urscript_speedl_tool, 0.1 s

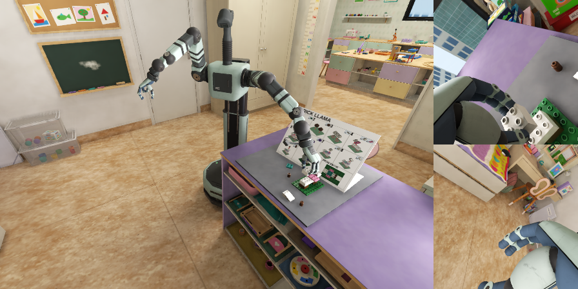R -429 419 1175, 0 100 1, -100 0 -2, 47, tips 13 9 104, 20 69 105, 5 69 105, -8 34 55. L 409 634 731, 0 100 0, -46 0 89, 26, tips 13 -18 104, 20 -57 105, 6 -57 106, -8 -37 46. Base. Camera 752, -2 55 84, 100 3 0

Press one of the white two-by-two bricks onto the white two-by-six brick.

speedl(in_tool([0.000, 0.000, 0.000, 0.00, 0.00, 0.00]), a=5) # right
rq_move(105) # right
set_thumb([0.000, 0.000, 0.000]) # right
set_index([0.000, 0.000, 0.000]) # right
set_middle([0.000, 0.000, 0.000]) # right
set_ring([0.000, 0.000, 0.000]) # right
speedl(in_tool([0.006, -0.013, 0.065, 0.04, 0.04, -0.07]), a=5) # left
rq_move(221) # left
set_thumb([0.000, 0.000, 0.000]) # left
set_index([0.000, 0.000, 0.000]) # left
set_middle([0.000, 0.000, 0.000]) # left
set_ring([0.000, 0.000, 0.000]) # left
set_base([0.000, 0.000, 0.00])
